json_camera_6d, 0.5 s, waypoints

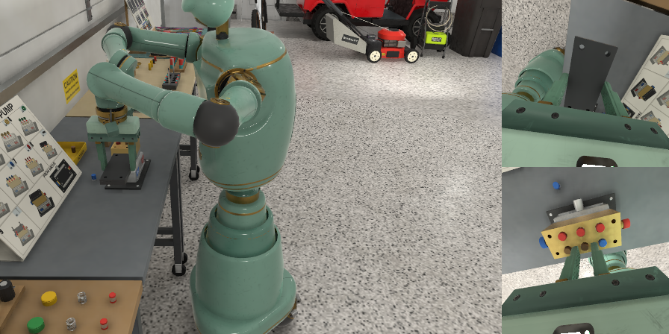R -378 -109 1322, -4 87 49, -3 -49 87, 21. L -323 -5 1038, -4 87 49, -100 -2 -6, 58. Base. Camera 1567, 4 -87 -49
{"right": {"position": [-0.378, -0.109, 1.322], "rotation": [-0.999, -0.018, -0.048, -0.032, -0.491, 0.871], "gripper": 0.021}, "left": {"position": [-0.323, -0.005, 1.038], "rotation": [0.043, 0.489, -0.871, -0.998, -0.016, -0.058], "gripper": 0.058}, "base": [0.000, 0.000, 0.000]}

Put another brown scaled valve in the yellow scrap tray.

{"right": {"position": [-0.380, -0.098, 1.326], "rotation": [-0.999, -0.019, -0.048, -0.032, -0.491, 0.871], "gripper": 0.021}, "left": {"position": [-0.323, -0.006, 1.038], "rotation": [0.043, 0.488, -0.872, -0.998, -0.017, -0.059], "gripper": 0.033}, "base": [0.000, 0.000, 0.000]}
